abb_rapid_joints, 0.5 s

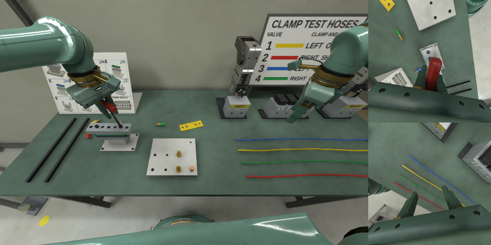R joints 110 80 -92 114 -126 122 -51, 401 -404 201, 0 -1 -100, 69 -72 0, 61. L joints 116 46 -103 107 135 -105 -37, 466 214 198, 0 0 -100, -77 64 0, 16. Torso joints 320. Base. Camera 149 -7 501, 63 -6 -77, -10 -100 0
T_ROB_R: MoveAbsJ [110.0,79.6,-92.3,114.4,-126.1,121.8,-50.5], vmax, fine, tool0;
T_ROB_R: g_MoveTo 60.9;
T_ROB_L: MoveAbsJ [116.0,46.1,-103.0,107.3,135.2,-105.0,-36.9], vmax, fine, tool0;
T_ROB_L: g_MoveTo 16.4;
Set_torso [319.7];
Set_base [0.0,0.0,0.0];

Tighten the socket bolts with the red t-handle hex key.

T_ROB_R: MoveAbsJ [110.0,79.4,-92.2,114.5,-126.1,121.9,-50.4], vmax, fine, tool0;
T_ROB_L: MoveAbsJ [119.7,51.1,-104.0,107.0,139.0,-108.5,-34.5], vmax, fine, tool0;
T_ROB_L: g_MoveTo 0.0;
Set_base [-0.1,0.1,0.0];
